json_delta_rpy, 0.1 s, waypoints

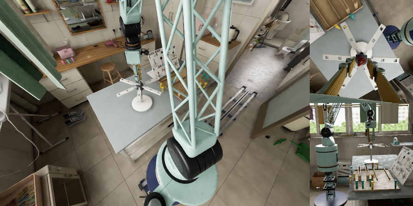R 599 -128 1134, 0 0 -100, -76 64 0, 50. Base. Camera 39 163 1643, 48 -38 -79, -62 -78 0

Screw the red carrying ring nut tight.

{"arm": {"position": {"x": -0.3, "y": 0.6, "z": 0.9}, "rotation": {"roll": 0.2, "pitch": -0.3, "yaw": 37.1}}, "base": {"forward": 0.0, "left": -0.7, "turn_left": 0.0}}
